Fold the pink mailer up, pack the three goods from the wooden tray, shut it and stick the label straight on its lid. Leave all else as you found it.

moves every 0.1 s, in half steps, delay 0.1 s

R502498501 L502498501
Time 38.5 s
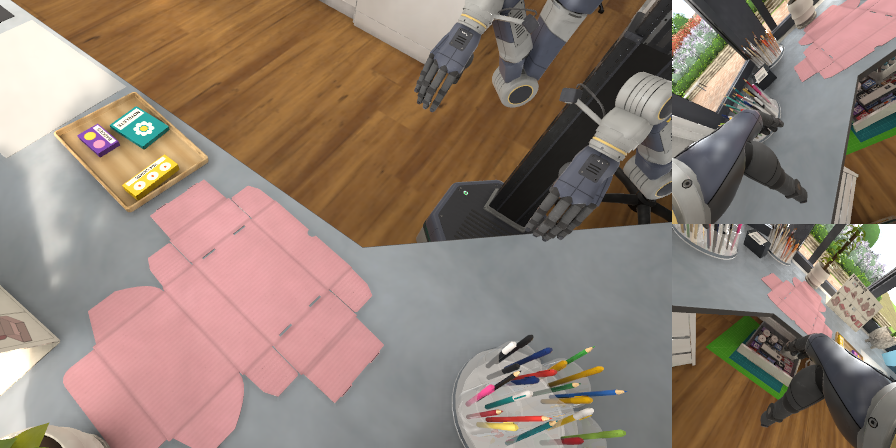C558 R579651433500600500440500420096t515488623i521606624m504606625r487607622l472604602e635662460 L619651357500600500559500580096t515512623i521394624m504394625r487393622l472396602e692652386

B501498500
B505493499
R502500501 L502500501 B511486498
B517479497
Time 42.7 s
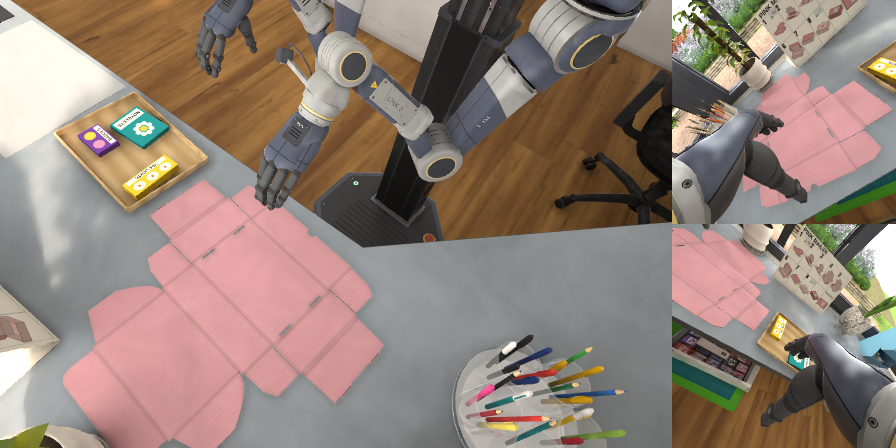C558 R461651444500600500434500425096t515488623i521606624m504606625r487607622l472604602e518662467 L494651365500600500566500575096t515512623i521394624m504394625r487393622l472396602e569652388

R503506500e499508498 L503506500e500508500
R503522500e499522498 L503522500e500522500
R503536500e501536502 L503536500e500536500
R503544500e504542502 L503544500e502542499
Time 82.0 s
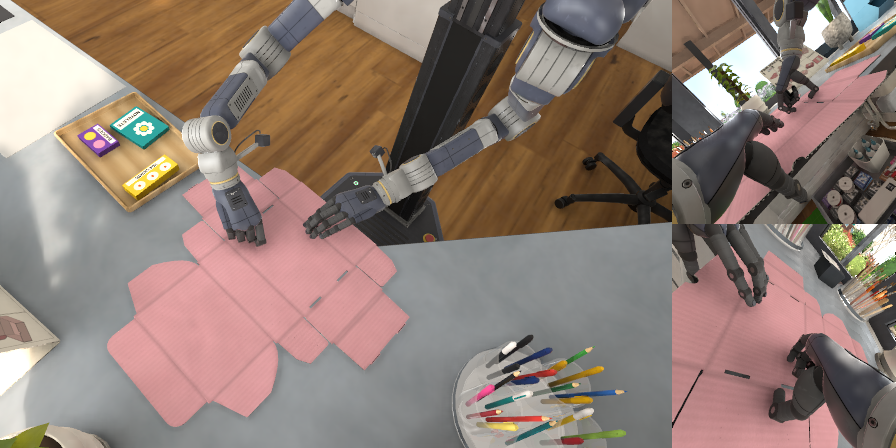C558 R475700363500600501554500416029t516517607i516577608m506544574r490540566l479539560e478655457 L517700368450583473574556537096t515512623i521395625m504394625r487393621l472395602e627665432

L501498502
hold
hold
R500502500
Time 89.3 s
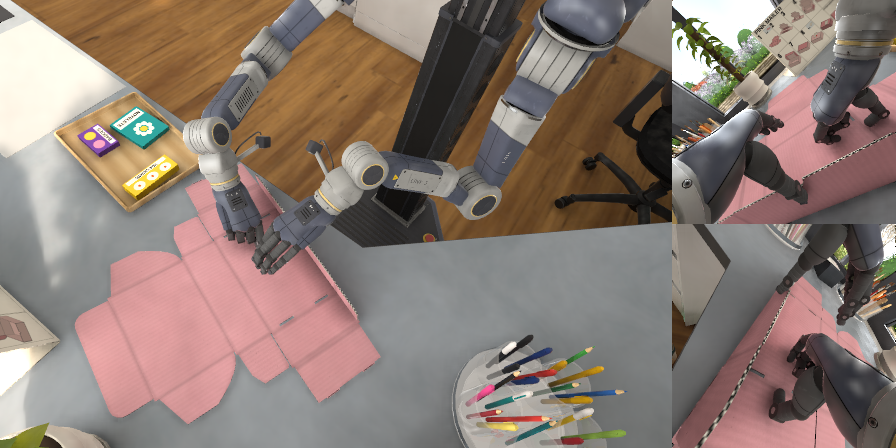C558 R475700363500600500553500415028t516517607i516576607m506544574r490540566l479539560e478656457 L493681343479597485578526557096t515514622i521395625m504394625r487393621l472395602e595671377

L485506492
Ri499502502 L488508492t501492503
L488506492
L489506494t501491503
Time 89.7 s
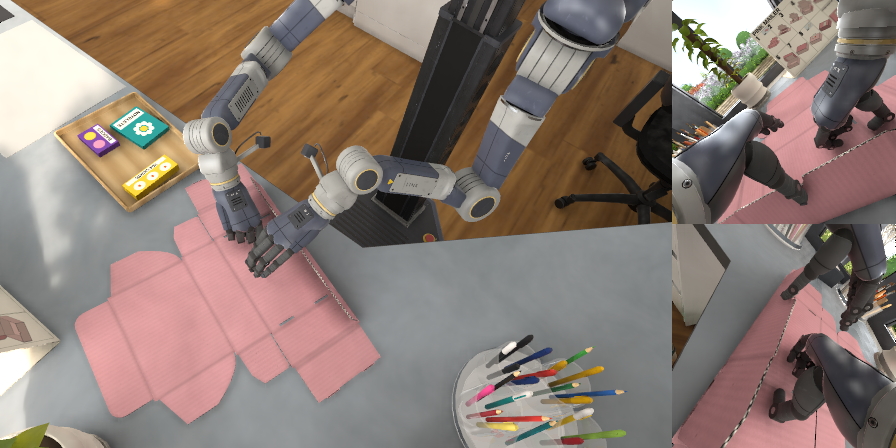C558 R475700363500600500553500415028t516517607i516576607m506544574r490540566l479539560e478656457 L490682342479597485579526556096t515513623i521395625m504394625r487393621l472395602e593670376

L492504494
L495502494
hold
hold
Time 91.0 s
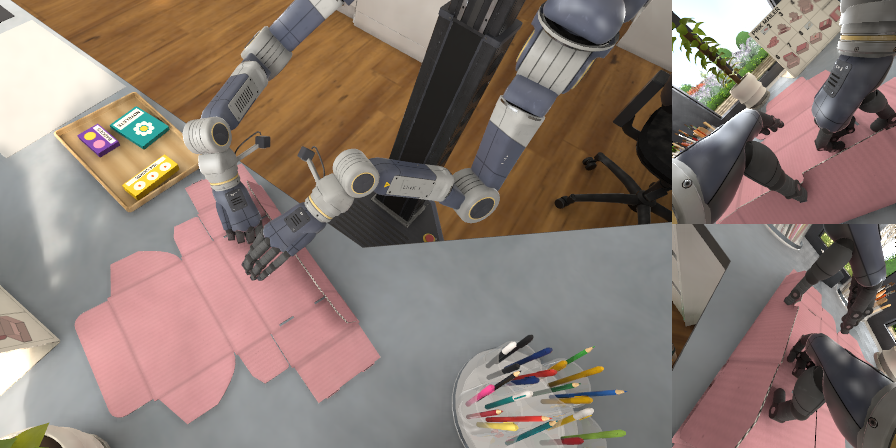C558 R475700363500600500553500415028t516517607i516577607m506544574r490540566l479539560e478656457 L490682341479597485579526556096t516511623i521395625m504394625r487393621l472395602e593670375

Ri499503502 L523496511505500493500t500495501
L523502514505500490500t500496501
L523506517506500489500t499498501
L526512517508502488500t499499500
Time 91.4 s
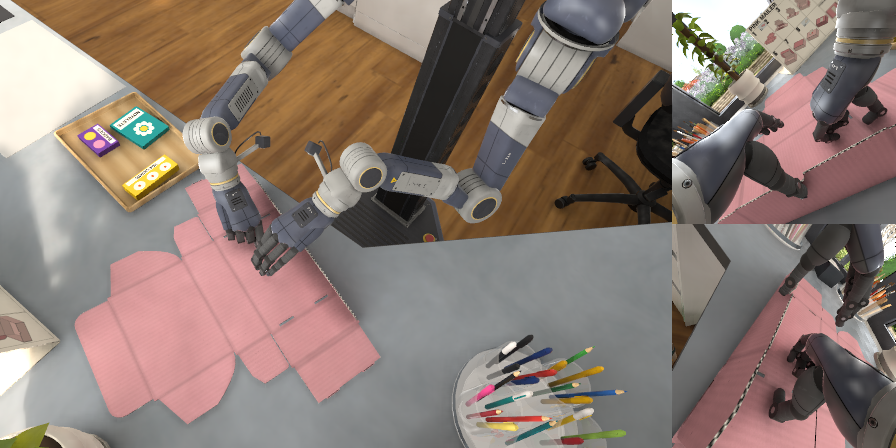C558 R475700363500600500553500415028t516517607i516577607m506544574r490540566l479539560e478656457 L496682345486598489580518557096t516509624i521395625m504394625r487393621l472395602e594670376

Ri499503502 L526518517508502488500t499500500
L531520518508500488500t499500500
L538522519509500489500
Rt499499500 L537522518508500491500t499501499
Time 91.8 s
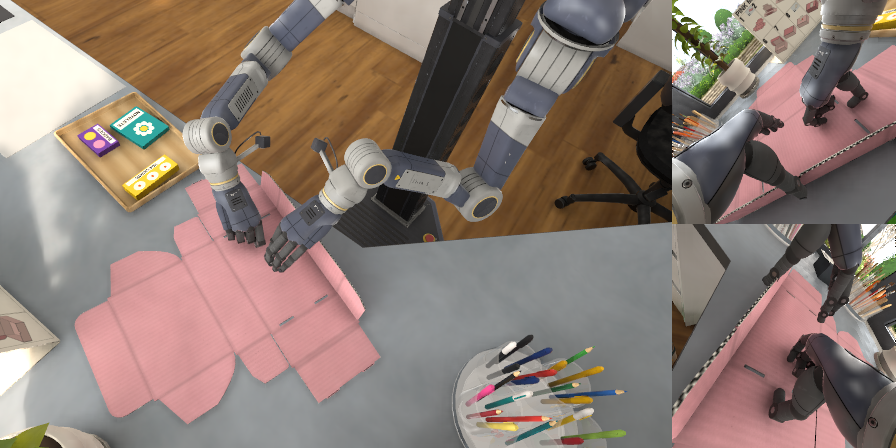C558 R475700363500600500553500415028t516517607i516577607m506544574r490540566l479539560e478656457 L502685349493600495582509557096t516509624i521395625m504394625r487393621l472395602e597672378

L526520514506500489500t498502499
L514514509505500490500
L504506505t500503500
L501500502502500499500
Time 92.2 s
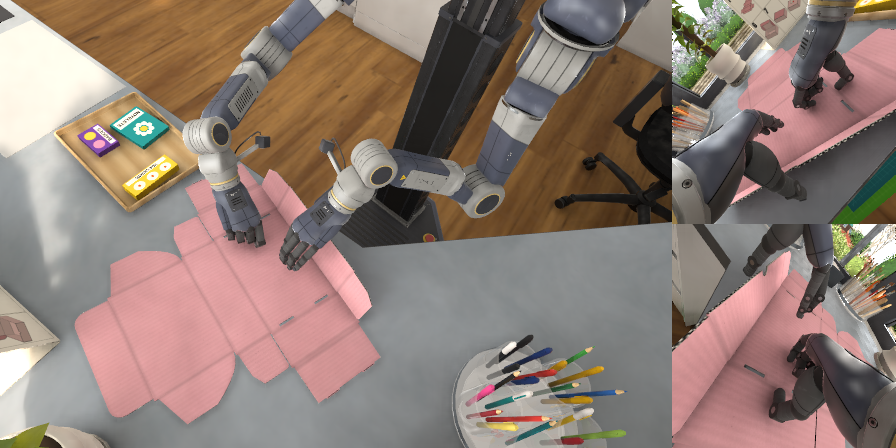C558 R475700363500600499553499415028t516517606i516577607m506544574r490540566l479539560e478656457 L507689352500600499582501558096t515511623i521395625m504394625r487393621l472395602e598672380

hold
hold
hold
L500502500
L499502498
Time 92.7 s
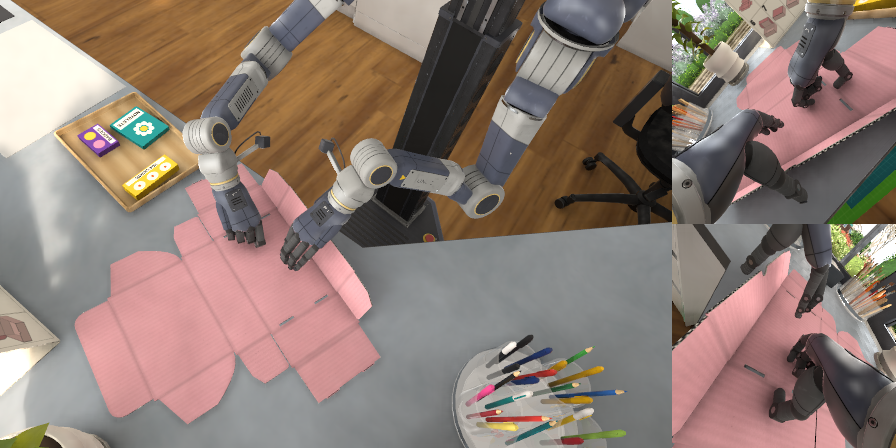C558 R475700363500600499553499415028t516517606i516577607m506544574r490540566l479539560e478656457 L507689352500600500582500558096t515512623i521395625m504394625r487393621l472395602e598672380

L500502497
Rt499499501
hold
Ri499504503
R503518503 L499500498
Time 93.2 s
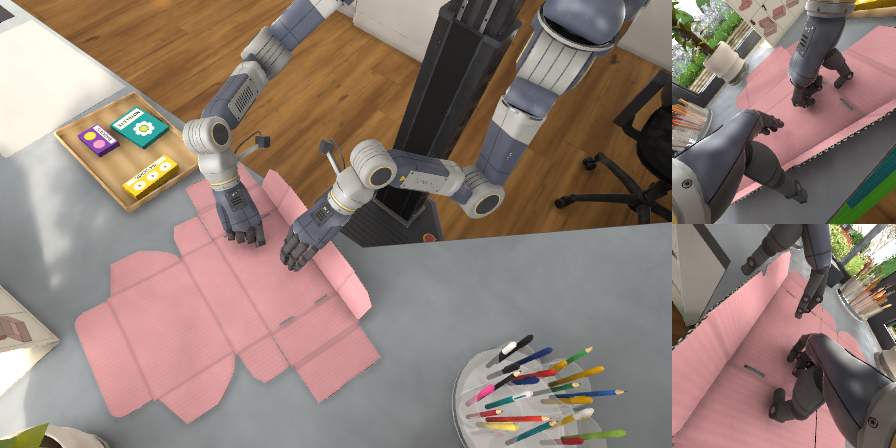C558 R475700363500600500553500415028t516517607i516577607m506544574r490540566l479539560e478656457 L507689352500600499582500558096t515512623i521395625m504394625r487393621l472395602e598672380

R503506503 L496496495497500505500
R498496501 L492490494495500510500
R483492493504498502500 L495488494494500508500
R471494483507496505500i500502501 L495488494492500509500
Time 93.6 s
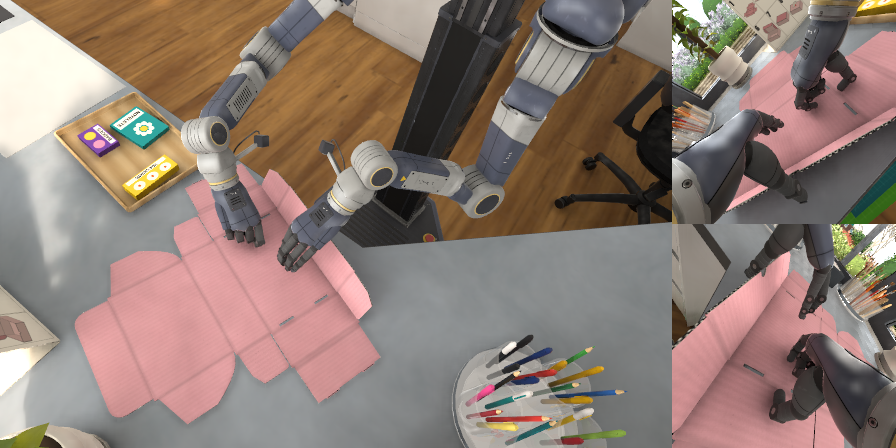C558 R472699362499600502554502416031t515516607i515580610m506544574r490540566l479539560e477654455 L505687350495600496582507557096t515513623i521395625m504394625r487393621l472395602e598673381

R467498478t501501499i500500499 L495490494494500511500
R472502480i500499499 L495492494495500510500
R482508489i500498498 L495492494494500508500
R496510498i500498499 L495492494494500508500
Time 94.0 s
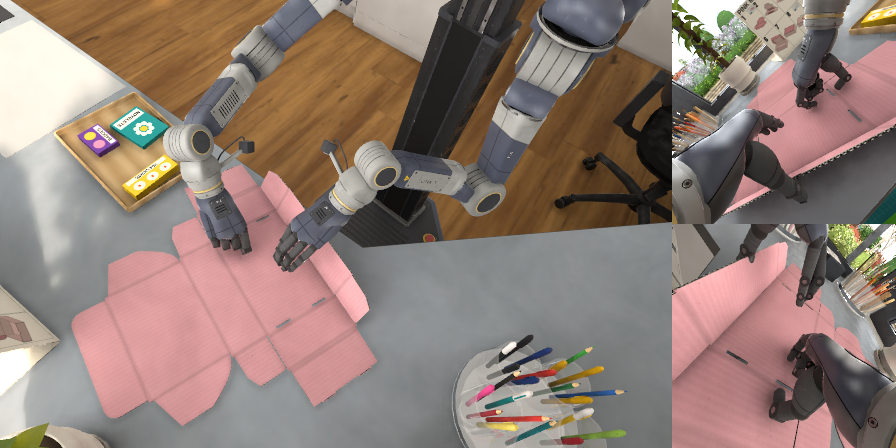C558 R467700358499600503555503417029t516517607i516579608m506544574r490540566l479539560e475650449 L504686349488599492581514557096t515513623i521395625m504394625r487393621l472395602e600673383

L499494496495500507500
R501508504i500498500 L502498499
hold
R501506504
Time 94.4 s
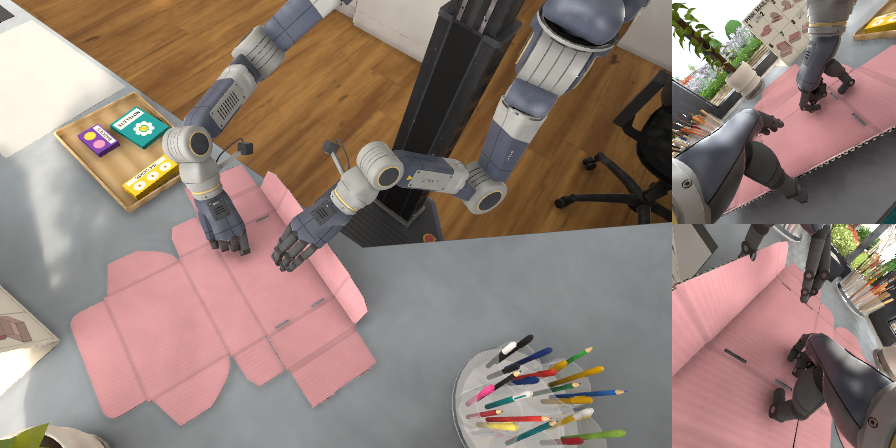C558 R467700358499600503555503417028t516517607i516578607m506544574r490540566l479539560e475650449 L503685348485598490580518557096t516513623i521395625m504394625r487393621l472395602e601673384

R501508504i500498501
R501514504 Lt499499501
R501518504
R500520506
Ri500498502 Lt499498501
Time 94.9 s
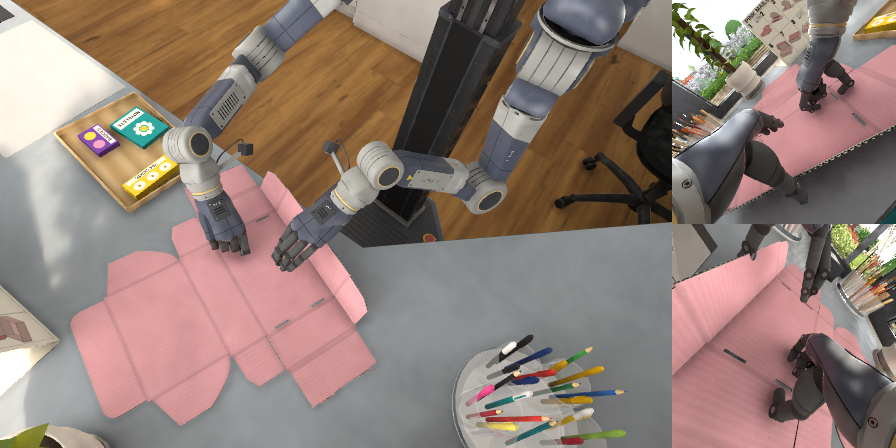C558 R467701358499600502555502417028t516517606i516577606m506544574r490540566l479539560e475650449 L504685348485598490580518557096t515513622i521395625m504394625r487393621l472395602e601673384

R500522506
Ri500498503 Lt499498501
hold
Rt499499500
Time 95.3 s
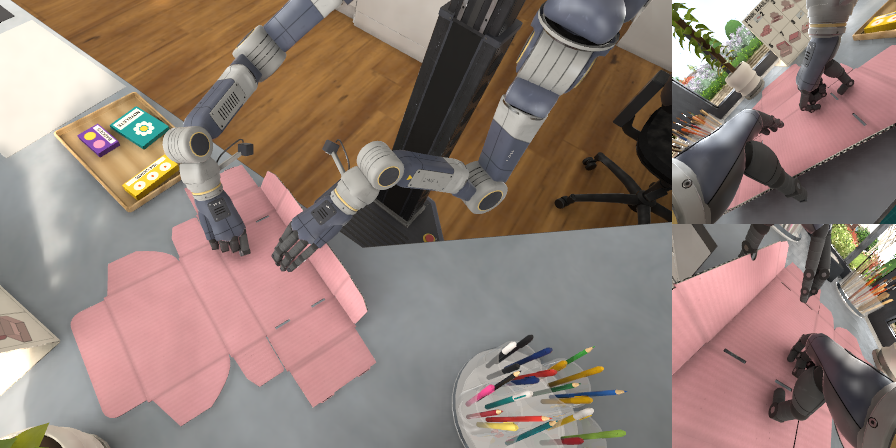C558 R467701357499600502555502417028t516517607i516576607m506544574r490540566l479539560e475650449 L504685348485598490580518557096t515511623i521395625m504394625r487393621l472395602e601673384

Ri499499503 Lt499500500
hold
Ri499500503
Ri499500504 Lt499500500
Rt499500500i499501504 L497500500t499501500
L493496495498500501500
L488490489497500503500
Ri499502504 L484488488497500503500
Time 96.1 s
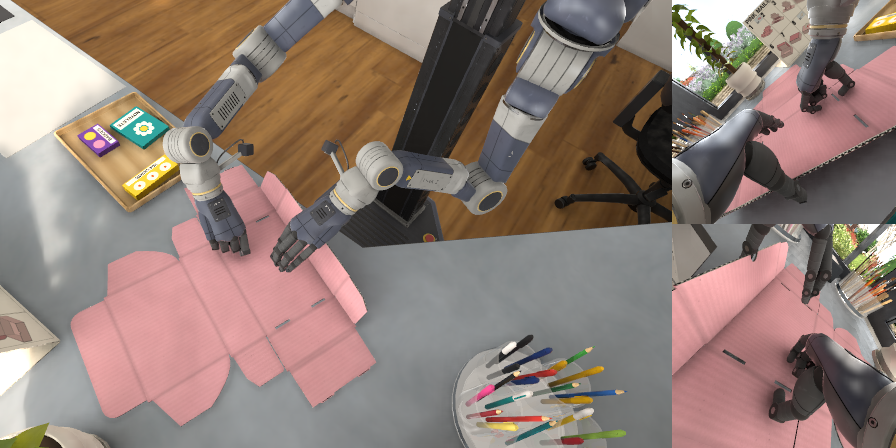C558 R467700357499600501555502417028t516517607i516576607m506544574r490540566l479539560e475650449 L502684347484598488580520556096t515513623i521395625m504394625r487393621l472395602e600673382

L481488487t500499500
L480490486
Ri499503504 L481492485
L481496485
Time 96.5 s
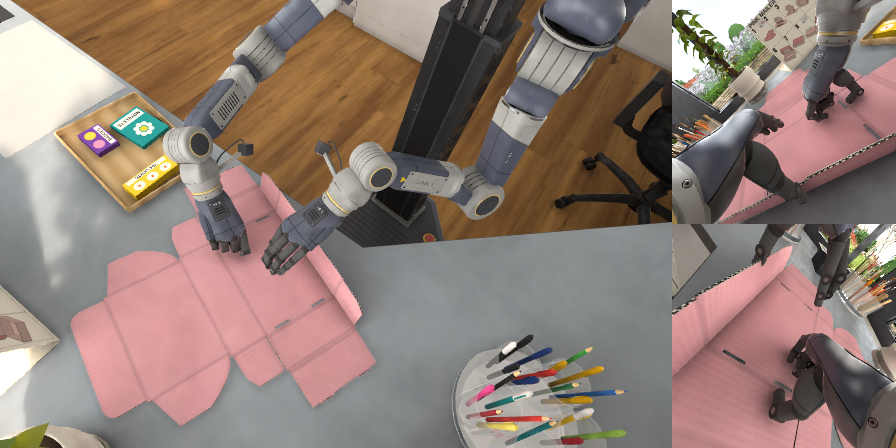C558 R467700357499600501555502417028t516517607i516576607m506544574r490540566l479539560e475650449 L498682344484598488580520556096t515513622i521395625m504394625r487393621l472395602e596671378

L478496484t500498501
Ri499504504 L478500484
Ri499504505 L480504486
L481506487t500495502
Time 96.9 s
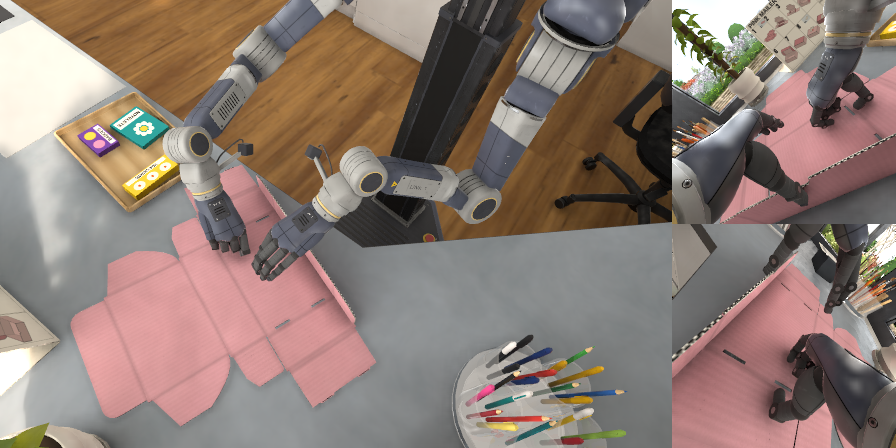C558 R467700357499600501555501417028t516517607i516576607m506544574r490540566l479539560e475650449 L493682340484598488580520556096t515515622i521395625m504394625r487393621l472395602e593669374

Rt499500500 L484506490
Ri498505505 L488506492t500494502
L492506494t500493502
L496504495
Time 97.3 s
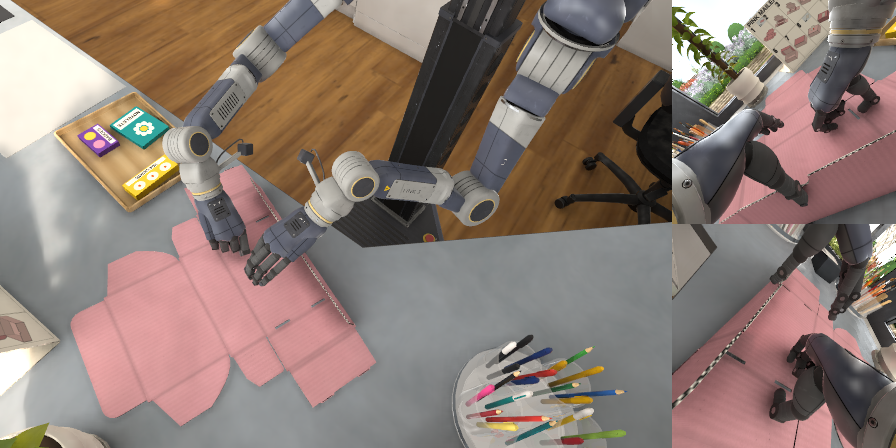C558 R467700357499600501555501417028t515517607i516576607m506544574r490540566l479539560e475650449 L491683339484598488580520556096t515514622i521395625m504394625r487393621l472395602e591668372

Lt500493502
Ri498506505 L499502498t500493502
Rt501500500
Lt500493502
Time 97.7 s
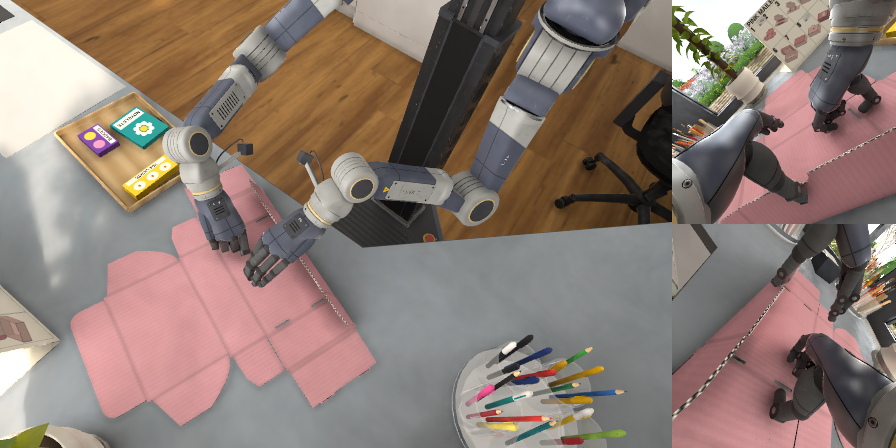C558 R467700357499600501555501417028t515517607i516576607m506544574r490540566l479539560e475650449 L491683339484598488580520556096t515513623i521395625m504394625r487393621l472395602e591668372

hold
Ri498507505 Lt500493502
hold
Lt500493502
Lt500492502
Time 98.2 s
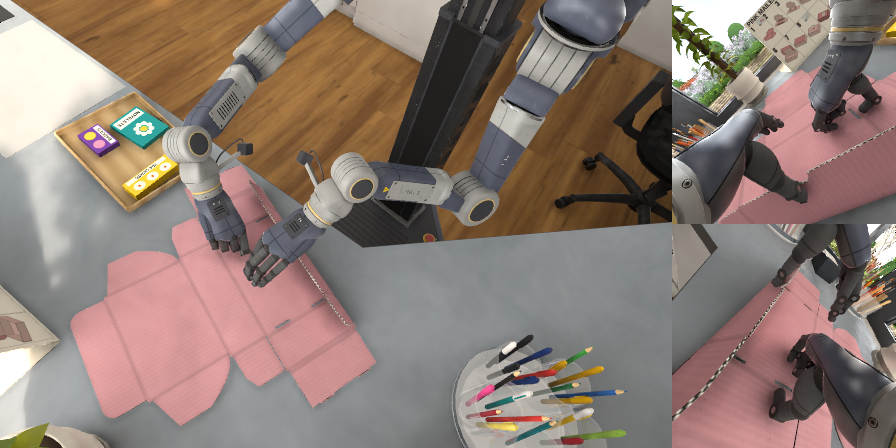C558 R467700357499600501555501417028t516517607i516577607m506544574r490540566l479539560e475650449 L491683339484598488580520556096t515512623i521395625m504394625r487393621l472395602e591668372

Ri498507505 L497502497500500503500
L495506494
L493508492
L492508491498500501500
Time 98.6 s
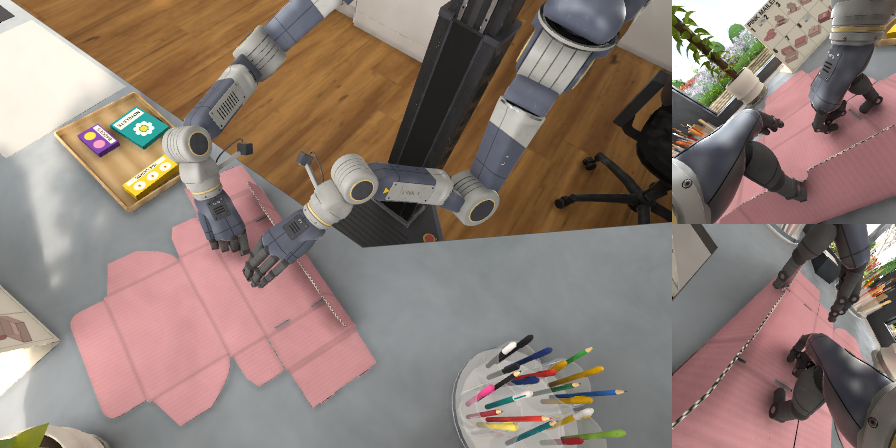C558 R467700357499600501555501417028t516517607i516577607m506544574r490540566l479539560e475650449 L490684338483598488580521556096t515511623i521395625m504394625r487393621l472395602e591668372

Ri498507505 L492508491
L493506492
Ri498508505 L493506492t499495501
L493508492
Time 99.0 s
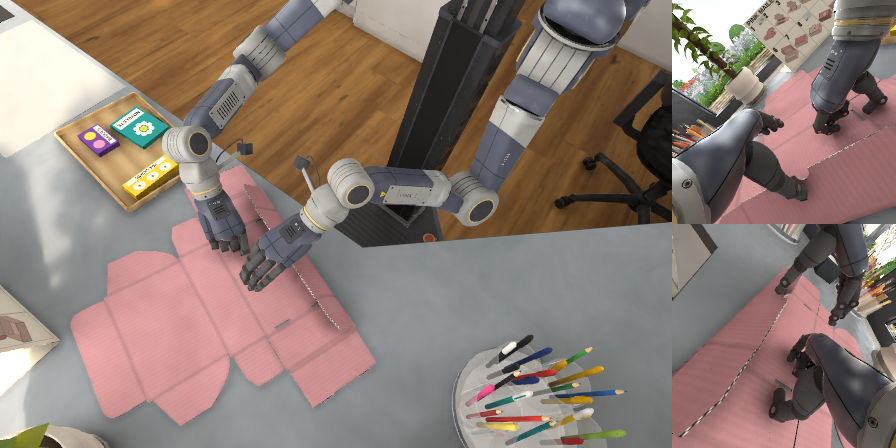C558 R467700357500600501555501417028t516517607i516577607m506544574r490540566l479539560e475650449 L489685337483598488580521556096t516511623i521395625m504394625r487393621l472395602e590668372

L493510492t498496501
L493510495t498495501
Rt500499501 L493512495t498494501
L495514494
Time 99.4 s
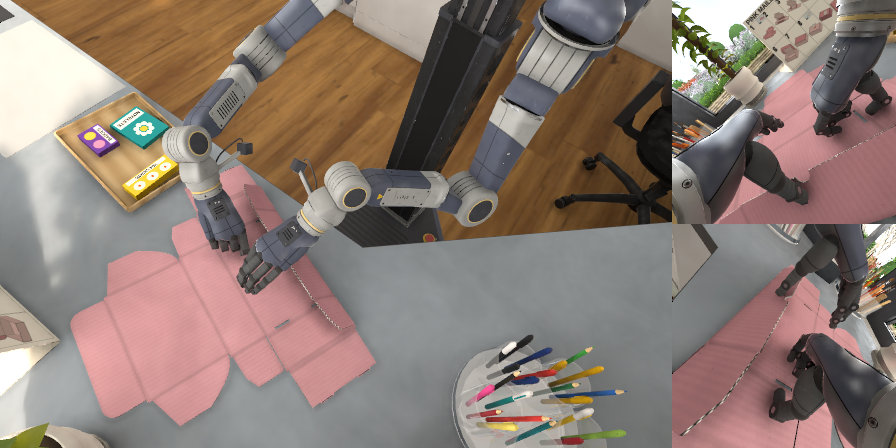C558 R467700358499600501555501417028t516517607i516577607m506544574r490540566l479539560e475650449 L487686336483598488580521556096t515515622i521395625m504394625r487393621l472395602e589667371

L496512495
Ri498507505 L500500500500500500500
hold
Rt500499500
